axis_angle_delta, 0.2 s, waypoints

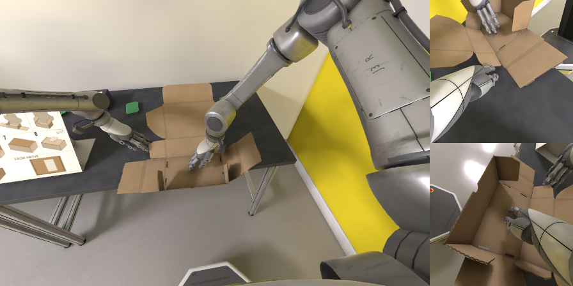R 509 -75 893, -11 -43 -90, 23 87 -44, 39, tips 30 104 101, 29 155 104, 4 165 111, -19 157 105. L 656 310 887, 0 29 -96, 3 96 29, 38, tips 30 -105 101, 29 -152 108, 4 -165 110, -19 -157 105. Base. Camera 134 -10 1451, 66 -10 -75, -15 -99 0

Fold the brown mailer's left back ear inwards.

right position: -0.2 -0.5 -0.6; rotation: -0.91 0.39 -0.12 3.6; gripper: 2.3; thumb: 0.0 0.0 0.0; middle: -0.2 -1.2 1.2; ring: 0.0 0.0 -0.1
left position: -1.2 -2.3 -0.3; rotation: 0.11 -0.95 -0.29 0.6; gripper: 4.0; thumb: 0.0 0.0 0.0; index: 0.0 -0.3 -0.3; middle: 0.0 0.0 0.0
base: 0.0 0.0 0.0
